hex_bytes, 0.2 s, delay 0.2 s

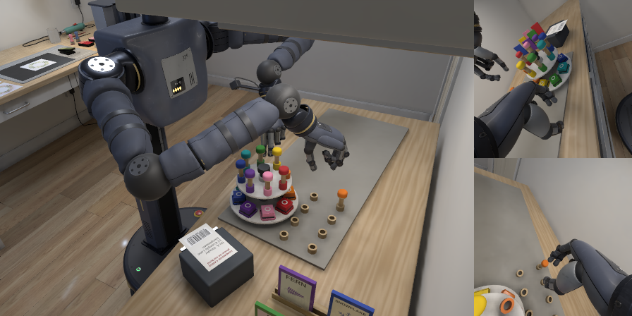R 189 525 707, 4 100 2, 99 -4 16, 31, tips 15 24 125, 24 70 126, 6 69 125, -10 40 66, -21 39 60. L 64 604 908, 0 100 0, -1 0 100, 41, tips 16 -19 124, 23 -74 125, 6 -75 125, -10 -41 66, -22 -38 59. Base. Camera 1479, -2 58 82, 100 4 0

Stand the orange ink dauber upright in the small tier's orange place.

7C98E09188107F87FBADF800800800800800800800800800800800800800800800800800800800800800932800800800800800800800800800800800800800800800800800800
